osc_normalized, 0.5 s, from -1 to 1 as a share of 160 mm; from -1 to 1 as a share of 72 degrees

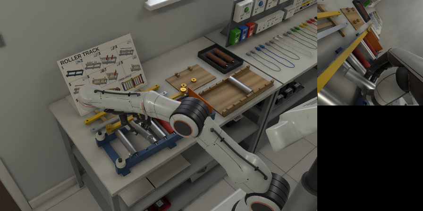R 627 122 123, -33 -13 -93, 3 -99 13, 25, tips 21 43 176, 34 90 178, 9 90 178, -14 60 80, -31 59 72. Base. Camera -122 564 1106, 58 -42 -70, -59 -81 0

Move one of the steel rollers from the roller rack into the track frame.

[0.026, 0.084, -0.091, -0.001, 0.009, 0.000, 0.85, 0.000, 0.000, 0.000, 0.000, 0.000, 0.000, 0.000, 0.000, 0.000, 0.000, 0.000, 0.000, 0.000, 0.000, 0.000, 0.000, 0.000, 0.000]
